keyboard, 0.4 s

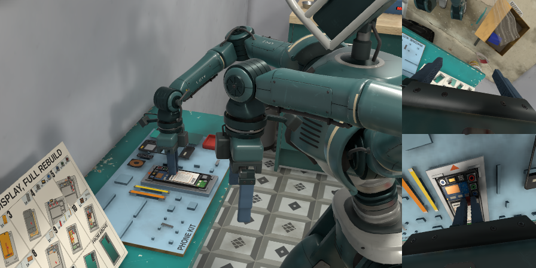R -44 803 1460, 9 100 -3, 27 0 96, 9. L 87 527 873, 0 100 0, 7 0 -100, 110. Base. Camera 1625, 2 43 90, 100 -4 0

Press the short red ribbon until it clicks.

R> r3 z13
